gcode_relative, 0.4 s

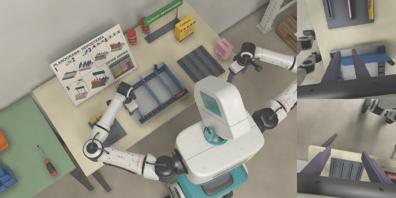R 349 -330 191, 0 0 -100, -19 98 0, 85. L 451 238 131, 0 -1 -100, 99 16 0, 30. Base. Camera -216 402 1852, 36 -15 -92, -44 -90 -3

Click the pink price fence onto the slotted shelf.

T2 G91 G1 X3.2 Y87.3 Z-26.5
